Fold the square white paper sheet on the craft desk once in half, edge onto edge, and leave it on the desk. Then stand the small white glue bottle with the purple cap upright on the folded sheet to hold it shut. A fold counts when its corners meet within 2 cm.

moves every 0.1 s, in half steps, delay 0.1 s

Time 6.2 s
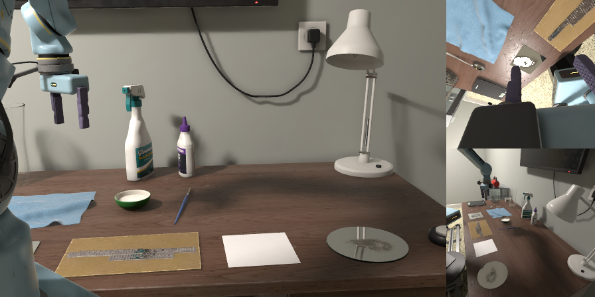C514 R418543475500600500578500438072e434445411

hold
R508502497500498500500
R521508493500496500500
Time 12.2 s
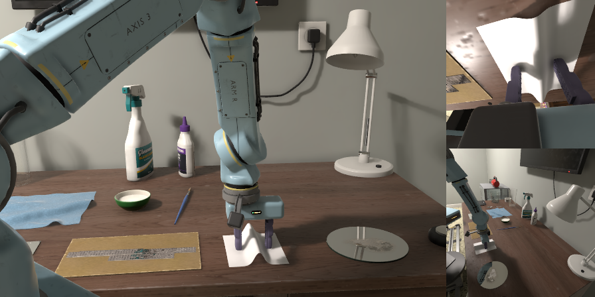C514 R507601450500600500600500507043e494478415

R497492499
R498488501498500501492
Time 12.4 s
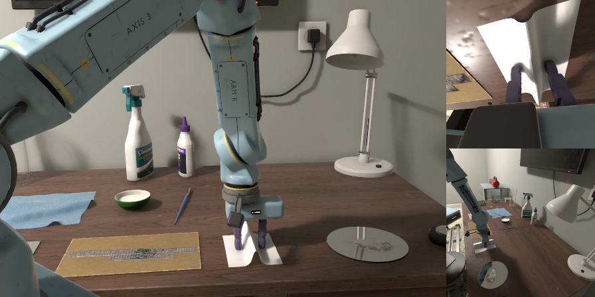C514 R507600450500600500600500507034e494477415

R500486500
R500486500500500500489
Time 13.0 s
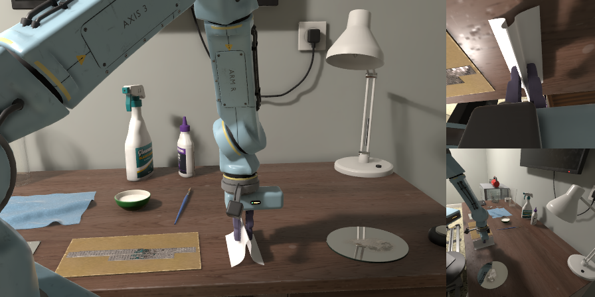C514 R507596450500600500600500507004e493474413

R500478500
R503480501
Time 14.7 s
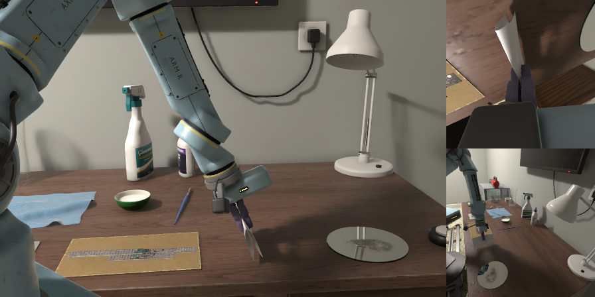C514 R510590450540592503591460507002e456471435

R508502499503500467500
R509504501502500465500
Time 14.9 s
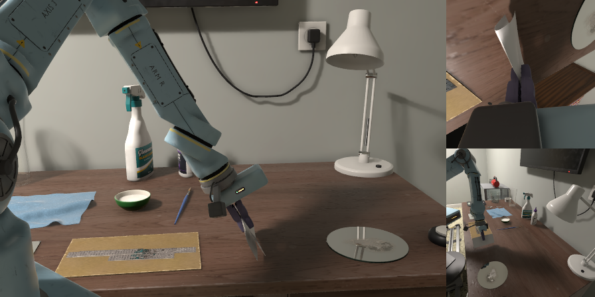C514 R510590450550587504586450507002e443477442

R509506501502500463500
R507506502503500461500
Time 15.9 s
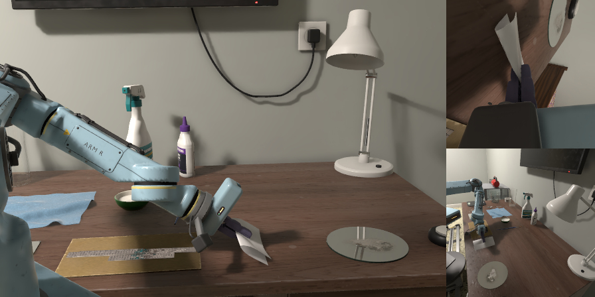C514 R510596450582557507557418504002e398526454

hold
hold
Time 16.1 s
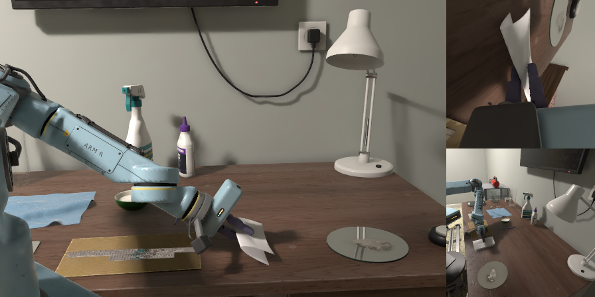C514 R510597450581558507557418504020e398526454

hold
hold
R500500500500500500527
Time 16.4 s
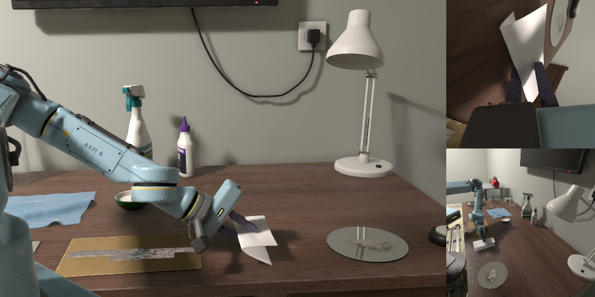C514 R510597450581558507557418504020e398526454

hold
hold
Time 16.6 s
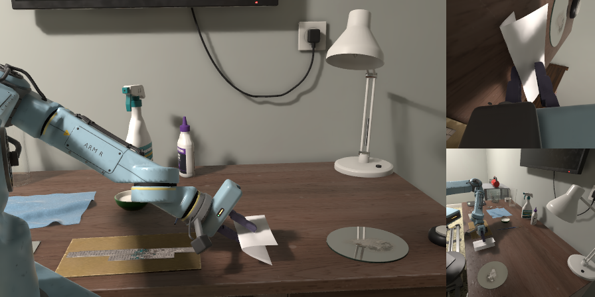C514 R510597450581558507557418504028e398526454

hold
hold
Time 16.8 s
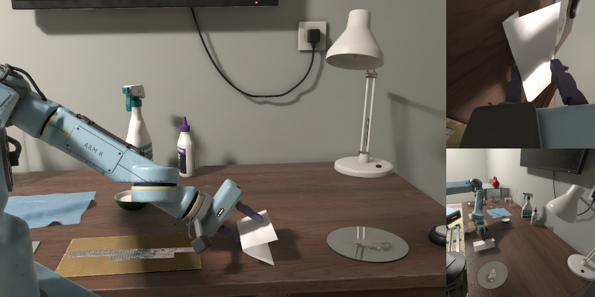C514 R510597450581558507557418504047e398526454

hold
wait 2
R491496499499500503500
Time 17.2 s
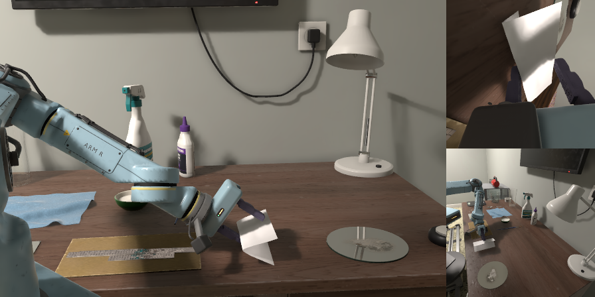C514 R510597450581558507557418504047e398526454

R482490498498500507500
R474482499497500516500
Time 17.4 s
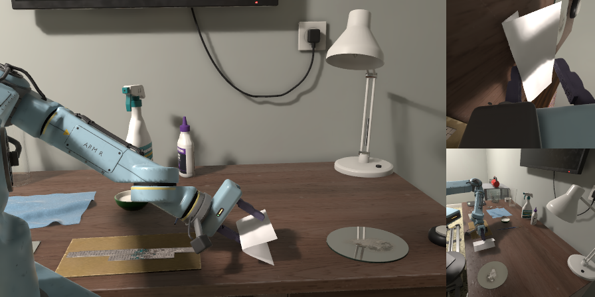C514 R509596450581558507558419504047e398525453

R468474499497502522500
R470466498497502527500e543372483
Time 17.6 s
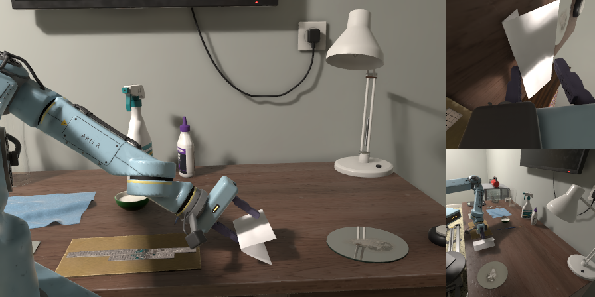C514 R506594450576564506564423505047e401511452

R476460498497500529500
R482456498498500530500
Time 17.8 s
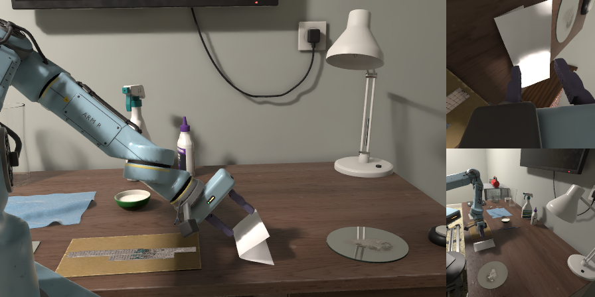C514 R502590450570572505571430506047e407497450

R487454498498502530500
R487454500496502531500
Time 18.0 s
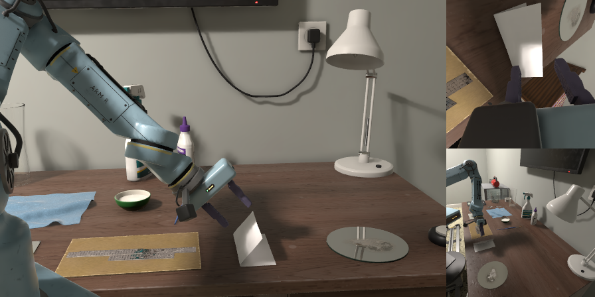C514 R501586449563577505577436506047e412489447

R489454500496500531500
R492460501499500526500
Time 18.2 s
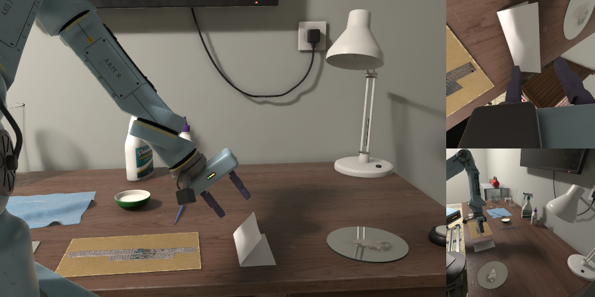C514 R499580449552585503585448506047e431467435

R494472502500500517500
R496484501499500509500
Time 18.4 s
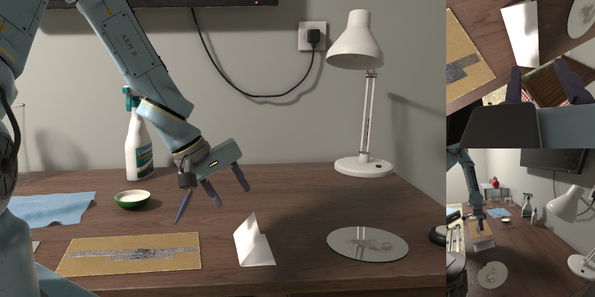C514 R498576449545589503589455507047e440460428

hold
R500500500501500502500
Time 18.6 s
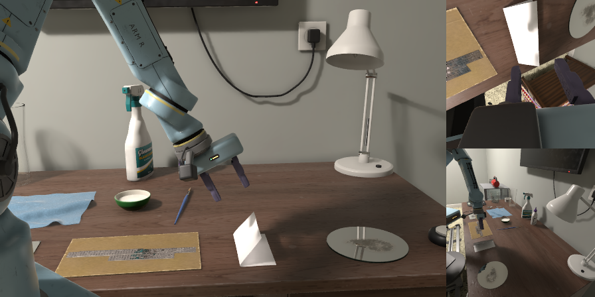C514 R498575449543590502590457507047e441459427

hold
hold
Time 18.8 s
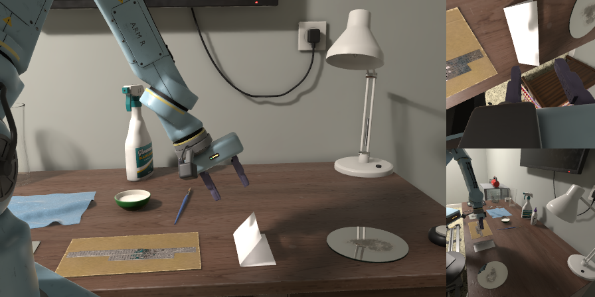C514 R498575449542591502590458507047e442458427

R497498510503500501500
R492496524507500502500
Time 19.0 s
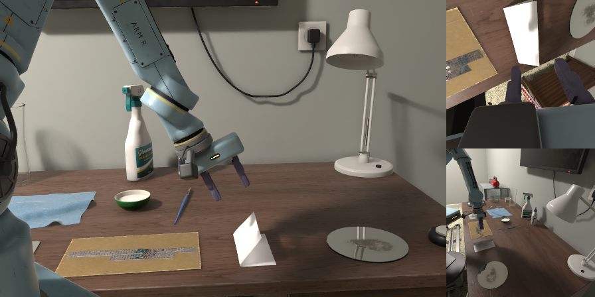C514 R498575449542591503590458507047e442458426

R485490548514500504500
R476486576522500507500
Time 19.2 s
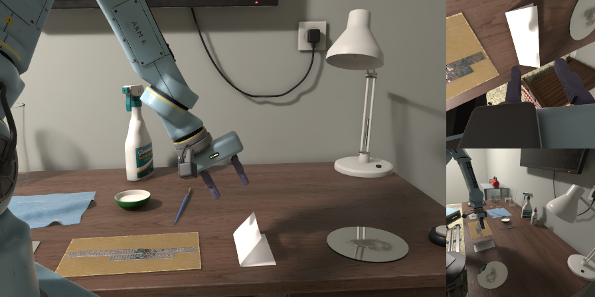C514 R497574453541591506591458505047e442458426

R472480595529500509500
R468476607533500509500
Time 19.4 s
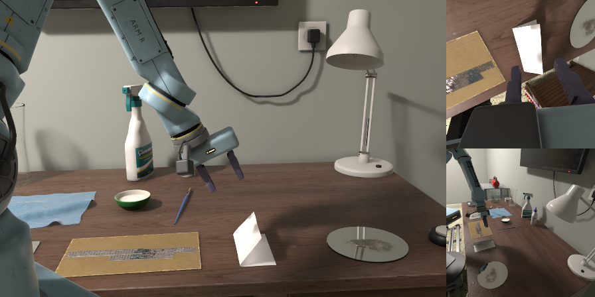C514 R495573459539591512592460503047e443457425

R465476610534500511500
R467476605532500512500
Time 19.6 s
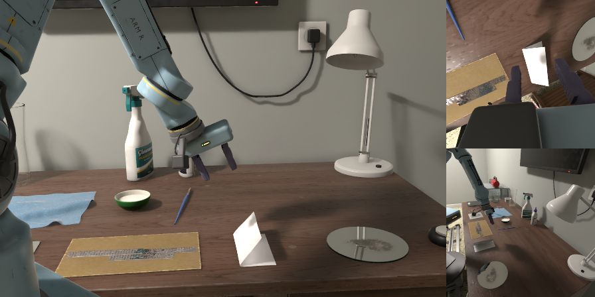C514 R490570474535590526593464497047e444457425

R469476604532500512500
R468476607533500509500
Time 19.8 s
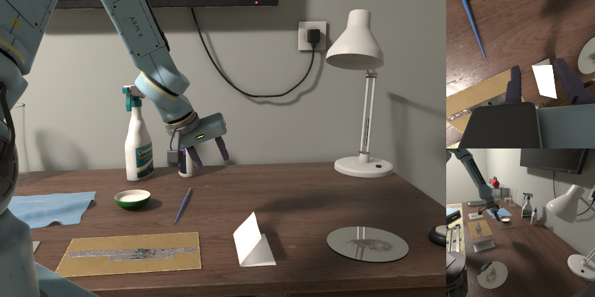C514 R488568482532589533594468494047e444457425

R466480608533500509500
R465482606531500510500
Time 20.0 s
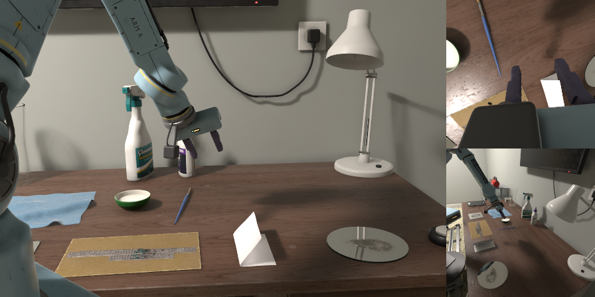C514 R485565494529585544596472490047e445459427

R469486609531502510500
R469492609529502509500
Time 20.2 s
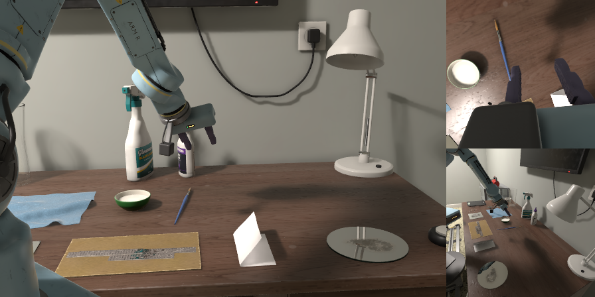C514 R481563506526580553597477487047e444461429

R465496612529500509500
R467494609529500509500
